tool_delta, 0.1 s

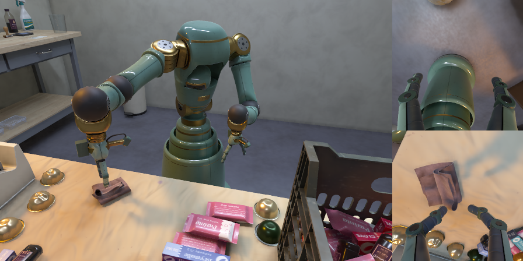R -200 360 433, -1 100 -7, 51 -5 -86, 25, tips 0 -18 96, 0 18 97. L 142 522 756, 0 100 0, -86 0 -51, 83, tips 0 50 96, 0 -49 97. Camera 1165, 0 48 88, 100 -1 0

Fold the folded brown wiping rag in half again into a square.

R500511498503502495501t500500500 L500500500500500500500
